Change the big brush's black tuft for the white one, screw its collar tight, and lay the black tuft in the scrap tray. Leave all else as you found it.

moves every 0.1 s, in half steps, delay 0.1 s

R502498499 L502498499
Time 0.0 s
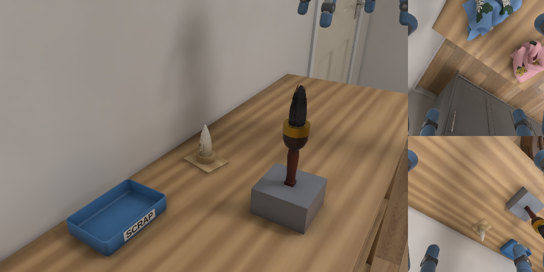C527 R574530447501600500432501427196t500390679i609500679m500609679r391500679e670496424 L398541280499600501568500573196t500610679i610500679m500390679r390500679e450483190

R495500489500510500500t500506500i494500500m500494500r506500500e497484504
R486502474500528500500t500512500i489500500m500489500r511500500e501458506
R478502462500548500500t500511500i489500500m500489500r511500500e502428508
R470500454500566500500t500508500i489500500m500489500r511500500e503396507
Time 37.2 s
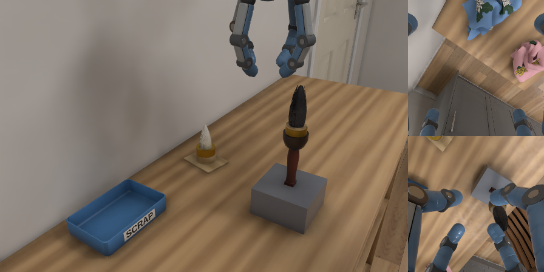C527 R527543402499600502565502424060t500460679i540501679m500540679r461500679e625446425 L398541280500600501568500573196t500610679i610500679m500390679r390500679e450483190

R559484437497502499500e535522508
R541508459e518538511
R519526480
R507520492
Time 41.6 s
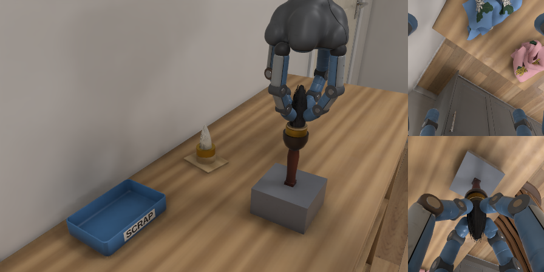C527 R537560391500600500565500424023t500480678i521500679m500522678r479500679e631459428 L398541280500600501568500573196t500610679i610500679m500390679r390500679e450483190

hold
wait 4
R504492500
R504484500
R502468499
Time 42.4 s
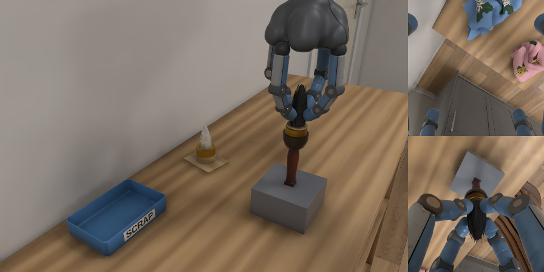C527 R537560391500600500565500424023t500480678i521500679m500522678r479500679e631458428 L398541280500600501568500573196t500610679i610500679m500390679r390500679e450483190

R501452502e499468494
R494436505
R482440508
R467494513
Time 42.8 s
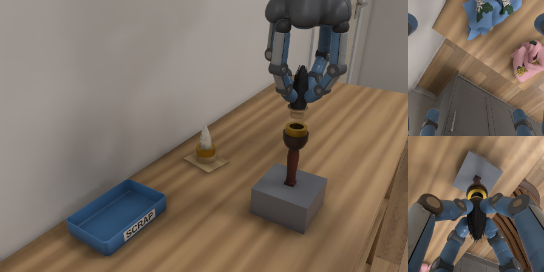C527 R536550392500600501564501424023t500480678i521500679m500522678r479500679e632452427 L398541280500600501568500573196t500610679i610500679m500390679r390500679e450483190

R455554521e445542506
R447586524e435560506
R445588524e435562504
R448588520e438562500
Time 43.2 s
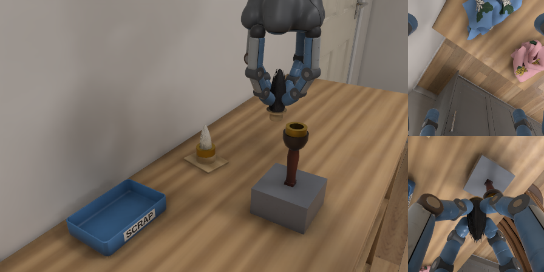C527 R527557395501600500565500424023t500480678i521500679m500522678r479500679e623458428 L398541280500600501568500573196t500610679i610500679m500390679r390500679e450483190

R451586518e444562498
R453586517e442562494
R452586520
R451586523
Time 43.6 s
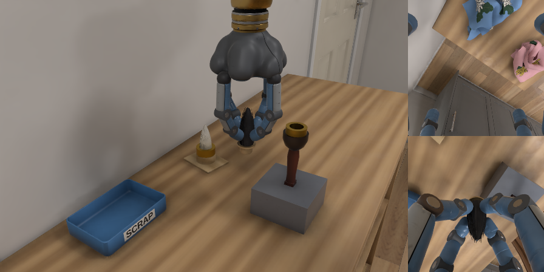C527 R515576399501600500564499424023t500480678i521500679m500522678r479500679e610471427 L398541280500600501568500573196t500610679i610500679m500390679r390500679e450483189

R454584524
R463576520504498503500e450554483
R475566512e465542486
R487546506e475534489
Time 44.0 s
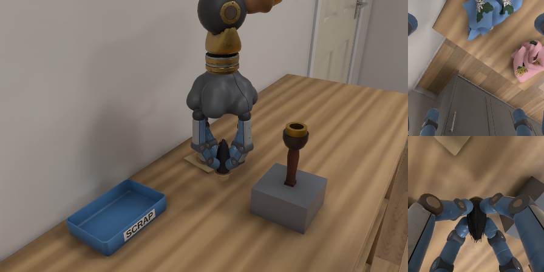C527 R504594404501600500565499424023t500480678i521500679m500522678r479500679e600484424 L398541280500600501568500573196t500610679i610500679m500390679r390500679e450483189

R499532503e486526493
R501514502i486499493
hold
hold
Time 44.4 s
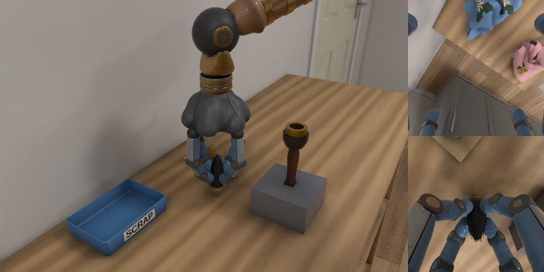C527 R502602405500600501565500424023t500480678i521500679m500522678r479500679e597489423 L398541280500600501568500573196t500610679i610500679m500390679r390500679e450483189

hold
R504500500500498500500t500504498i493499497m500493497r507500497
R503500501500496500500t500501500i499500500m500499500r501500500
R503498501500494500500t500499500i501500500m500501500r499500500
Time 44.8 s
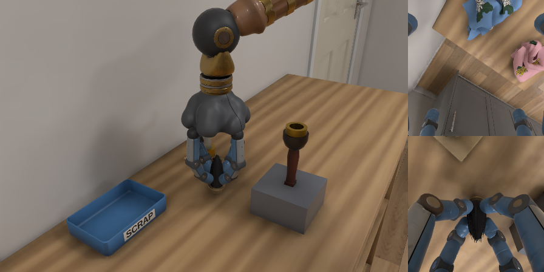C527 R502602405500600501566501425023t500480678i521500679m500523678r479500679e597489423 L398541280500600501568500573196t500610679i610500679m500390679r390500679e450483189

R502498499500494500500t500499500i501500500m500502500r499500500
R502496499500496500500t500498499i502500499m500502499r498500499
R502490499500496500500t500497499i503500499m500503499r497500499
R504472498500494500500t500491500i509500500m500508500r491500500
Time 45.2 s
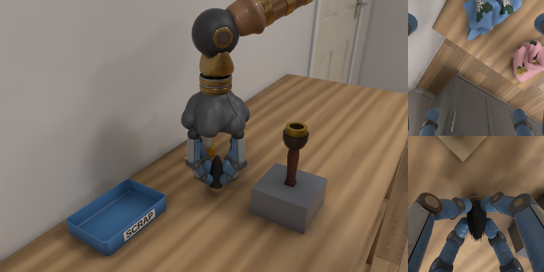C527 R502602405500600501568501427028t500478679i523500679m500525679r477500679e597489423 L398541280500600501568500573196t500610679i610500679m500390679r390500679e450483189

R504456500t500489500i511500500m500510500r489500500
R503436512500496500500t500491501m500507501e506464504
R501422526500494500500e506458504 Le497498508
R493428547500492500500e501468502
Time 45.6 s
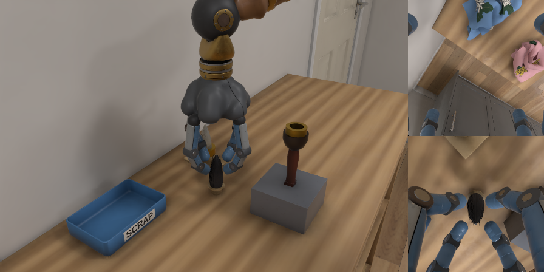C527 R502593406500600501571501430047t500467678i533500678m500534678r467500678e599483424 L398541280500600501568500573196t500610679i610500679m500390679r390500679e450483189

R491448566498492501500e496482500
R489472585498494501500
R487494590500494500500
R491508581500494500500
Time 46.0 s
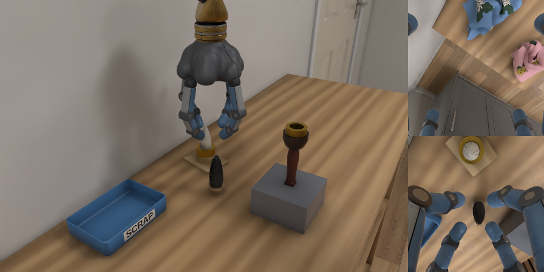C527 R499581419500600501575501434050t500465679i535500678m500535679r465500678e600478424 L398540280500600501568500573196t500610679i610500679m500390679r390500679e450483189

R495508569502496499500
R496506553503496501500
R496504535e481508493
R500502518
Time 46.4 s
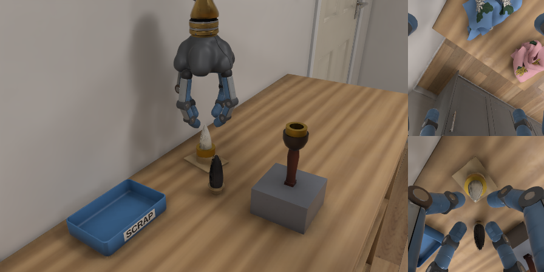C527 R497583435500600500577500437050t500465679i535500678m500535679r465500678e598482423 L398541280500600501568500573196t500610679i610500679m500390679r390500679e450483189

hold
hold
R504498500500500500500
hold
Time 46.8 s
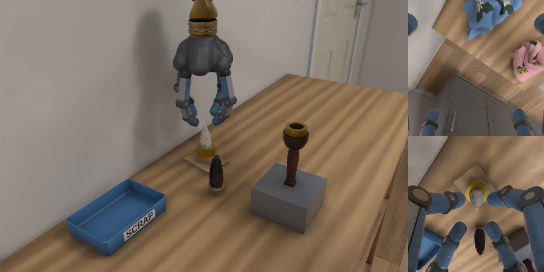C527 R496583437500600501578501437050t500465679i535500678m500535679r465500678e597482423 L398541280500600501568500573196t500610679i610500679m500390679r390500679e450483189

hold
R502518499t500503500i498500500m500497500r502500500
R502540499t500502499m500498499
R504556498t500505498i493500498m500493497r506500498
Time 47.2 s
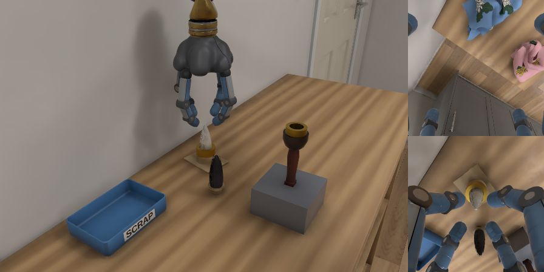C527 R496584437500600501578500437049t500466679i535500678m500534679r465500678e597483423 L398541280500600501568500573196t500610679i610500679m500390679r390500679e450483189

R503560496t500502500i497500500m500498500r503500500e480538490
R504550498t500503499i497500499m500496499r503500499
R504536498t500500501i501500501m500502501r499500501
R504518498t500501500i498500500m500499500r502500500
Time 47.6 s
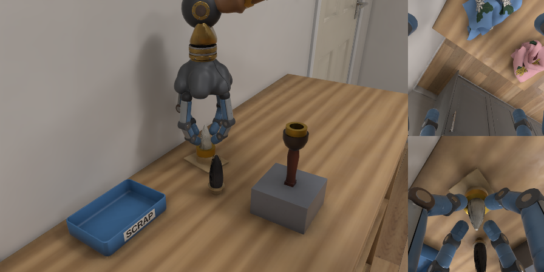C527 R496597437500600500578500437041t500470678i530500678m500530678r470500678e594490421 L398541280500600501568500573196t500610679i610500679m500390679r390500679e450483189

Rt500504498i493500497m500494497r507500497
Rt500501500i499500500m500500501r501500500
Rt500498501i503500501m500503501r498500501
Rt500499501i502500502m500502502r498500502
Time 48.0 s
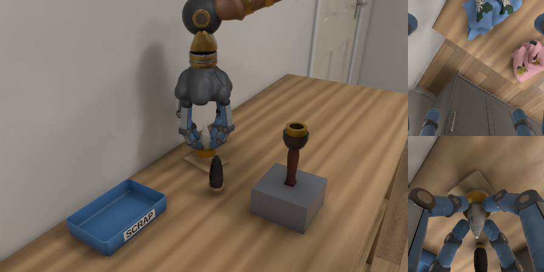C527 R496599437500600501578500437035t500472677i526500677m500527677r473500676e594492421 L398541280500600501568500573196t500610679i610500679m500390679r390500679e450483189

R505498502t500503501i498500501m500497501r502500501
R507498501m500497501
Rt500504500i496500500m500495500r504500500
Rt500505500i496500500m500495500r504500500
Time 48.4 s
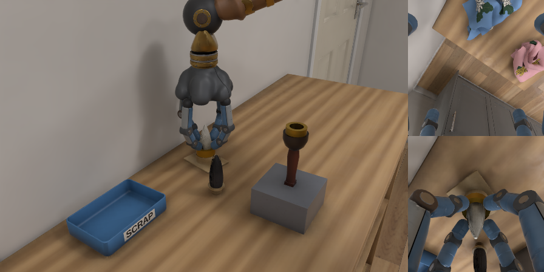C527 R497599437500600501578500437035t500473679i527500679m500527679r473500679e595492421 L398541280500600501568500573196t500610679i610500679m500390679r390500679e450483189

Rt500505500i496500500m500495500r504500500
Rt500505500i495500500m500495500r504500500
Rt500503500i495500500m500494500r505500500
Rt500500499i495500500m500499499r500499500
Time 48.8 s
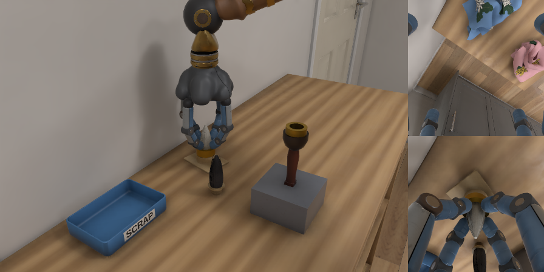C527 R497599437500600501578500437025t500478679i523500679m500523680r476500679e595492421 L398541280500600501568500573196t500610679i610500679m500390679r390500679e450483189

Rt500503499i498500499m500496498r503500499
Rt500507497i493500496m500490495r509500496
Rt500509496i490500494m500487494r512500494
hold
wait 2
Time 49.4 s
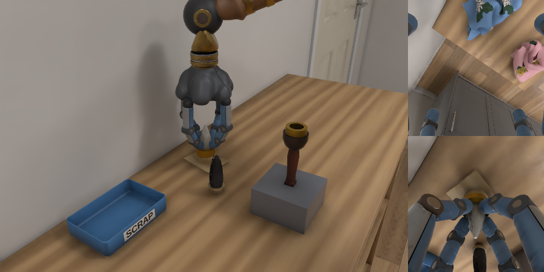C527 R497599437500600501578500437023t500479679i520500678m500521679r478500679e595492421 L398541280500600501568500573196t500610679i610500679m500390679r390500679e450483189

hold
R502494499
R502484499
R504466498500494500500
R507448497500488500500e502472504
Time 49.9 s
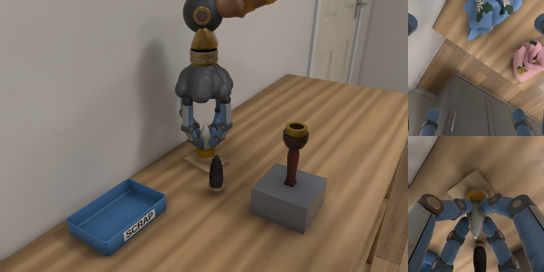C527 R497597437500600501578500437023t500479679i520500678m500521679r478500679e595491422 L398541280500600501568500573196t500610679i610500679m500390679r390500679e450483189

R510426493500484500500e510458507
R516408488500480500500e519446509
R527404477500478500500t500509495i490500494m500487493r512500493e527446512
R535412462500476500500t500510495i488500494m500485493r513500493e534450511
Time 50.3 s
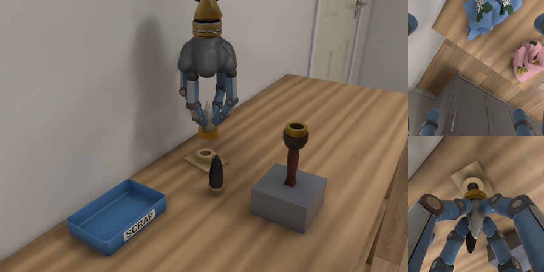C527 R499580435500600502586501449023t500479679i520500678m500521679r478500679e599481424 L398540280500600501568500573196t500610679i610500679m500390679r390500679e450483189

R546428448497476499500t500511494i487500492m500484491r515500492e540458510
R554436440497476499500i487500493e544454508
R559450433497476499500e550464508
R564458428497478499500m499484492e545470506
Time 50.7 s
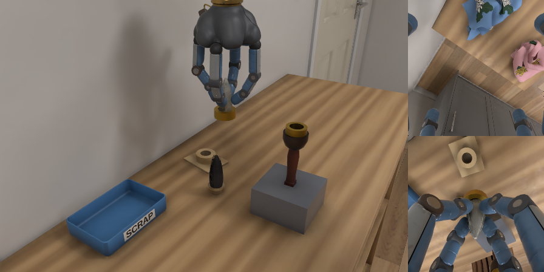C527 R509565423499600502594501465022t500480679i520500678m500521679r478500678e610469427 L398541280500600501568500573196t500610679i610500679m500390679r390500679e450483189

R567464425499478498500e544472504
R566464423499476498500e543470502
R566466423497476499500e542472500
R567468427497478499500e539478499
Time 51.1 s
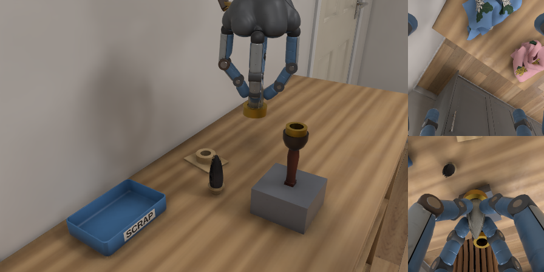C527 R523558407499600502598502482022t500480679i520500678m500521679r478500678e622461428 L398541280500600501568500573196t500610679i610500679m500390679r390500679e450483189

R562472434497480499500e535484499
R553478442497482499500e523488498
R538492458496486497500e511496499
R524500471497490499500
